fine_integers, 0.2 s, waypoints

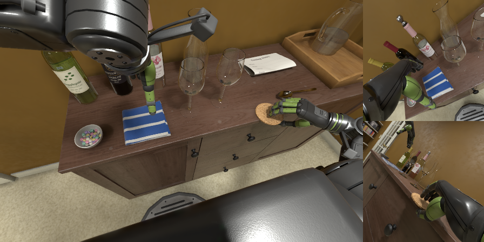R 304 -438 8, 50 50 -71, 49 51 71, 33, tips 15 23 124, 21 70 126, 4 70 126, -12 71 122, -28 75 110. L 360 -17 210, 0 0 -100, -100 0 0, 96, tips 15 12 123, 21 -106 124, 4 -106 125, -13 -107 122, -28 -104 102. Camera 88 -22 472, 53 -15 -83, -28 -96 0
30414,-43756,817,10040,24641,10173,3270,1502,2253,12437,2107,7022,12568,423,7024,12552,-1243,7071,12179,-2790,7452,10972,35980,-1739,21013,-22230,22198,16,9600,1503,1196,12309,2112,-10564,12424,399,-10618,12530,-1257,-10691,12154,-2817,-10435,10223

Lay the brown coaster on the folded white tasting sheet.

30416,-43757,812,10041,24640,10177,1921,1502,2853,12437,2107,6422,12568,423,6524,12552,-1243,6571,12179,-2790,6452,10872,35997,-1726,21004,-22236,22203,5,9600,1503,1196,12309,2112,-10564,12424,399,-10618,12530,-1257,-10691,12154,-2817,-10435,10223
